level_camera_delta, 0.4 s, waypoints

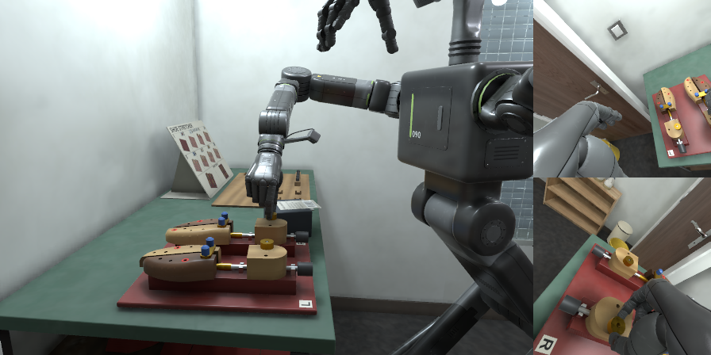R 10 257 779, 0 100 0, -23 1 -97, 9, tips 15 30 124, 16 65 125, 7 44 67, -10 40 60, -21 40 54. L 142 -84 573, 0 100 0, 97 0 26, 96, tips 15 12 123, 21 -106 124, 4 -106 125, -13 -107 122, -28 -104 102. Base. Camera 361, 0 22 98, 100 0 0

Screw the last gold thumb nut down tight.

R500500500500560500491t501513496i502485495m500500496r500501497l500501497 L500500500 B500500500
